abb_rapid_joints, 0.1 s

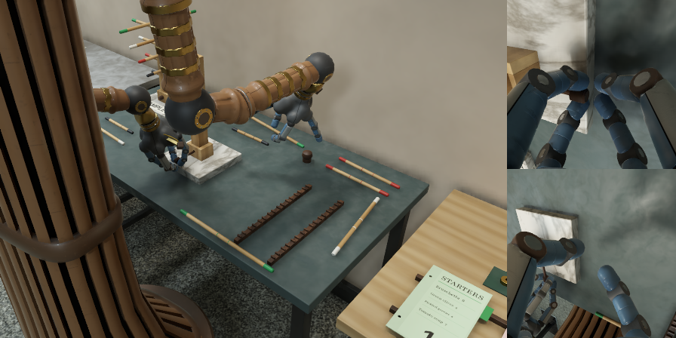R joints 4 1 12 93 30 -97 131, 548 -233 930, 8 49 -87, -80 -48 -35, 30, tips 0 -25 179, 146 0 158, 0 25 179, -144 0 160. L joints 1 -28 -25 100 -18 -54 64, 363 35 814, 37 -6 -93, -76 -60 -26, 17, tips 0 18 179, 19 2 179, -2 -19 179, -18 0 179. Torso joints 657. Camera -573 -857 1657, 70 44 -56, 53 -84 1
T_ROB_R: MoveAbsJ [4.3,0.7,12.2,93.4,29.8,-96.8,131.0], vmax, fine, tool0;
T_ROB_R: g_MoveTo 29.6;
T_ROB_R: Set_thumb [0.0,-24.6,179.1];
T_ROB_R: Set_index [145.6,0.0,157.7];
T_ROB_R: Set_middle [0.1,24.6,179.1];
T_ROB_R: Set_ring [-143.7,-0.2,159.7];
T_ROB_L: MoveAbsJ [0.6,-27.6,-24.6,100.3,-18.3,-53.9,63.7], vmax, fine, tool0;
T_ROB_L: g_MoveTo 17.4;
T_ROB_L: Set_thumb [0.0,18.1,179.0];
T_ROB_L: Set_index [18.8,1.5,179.3];
T_ROB_L: Set_middle [-1.5,-18.9,179.2];
T_ROB_L: Set_ring [-17.6,0.0,179.0];
Set_torso [656.6];

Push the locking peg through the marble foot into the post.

T_ROB_R: g_MoveTo 29.8;
T_ROB_R: Set_thumb [0.0,-24.7,179.1];
T_ROB_R: Set_index [145.2,0.0,158.1];
T_ROB_R: Set_middle [0.2,25.1,179.1];
T_ROB_R: Set_ring [-146.5,-0.2,156.9];
T_ROB_L: MoveAbsJ [0.7,-27.2,-24.6,100.1,-18.0,-54.0,63.5], vmax, fine, tool0;
T_ROB_L: g_MoveTo 2.8;
T_ROB_L: Set_thumb [0.0,17.9,179.2];
T_ROB_L: Set_index [-18.1,-24.6,150.3];
T_ROB_L: Set_middle [24.6,18.0,150.2];
